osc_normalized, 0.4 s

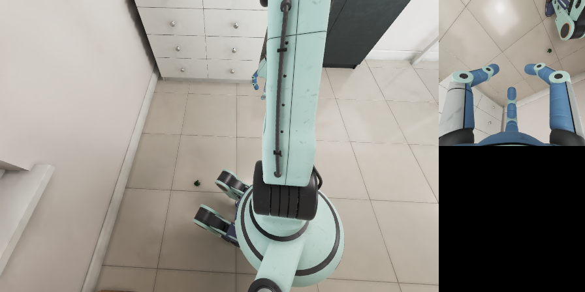R 175 -430 675, 0 0 -100, 63 78 0, 51, tips 0 -34 147, 29 17 146, -29 17 147. Base. Head -60 62. Camera 57 154 1235, 23 -41 -88, -87 -50 0

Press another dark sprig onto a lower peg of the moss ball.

[0.251, -0.026, -0.329, -0.030, 0.006, -0.316, 0.28, 0.000, 0.000, 0.000, 0.000, 0.000, 0.000, 0.000, 0.000, 0.000, 0.000, 0.000, 0.000, 0.000, 0.000]
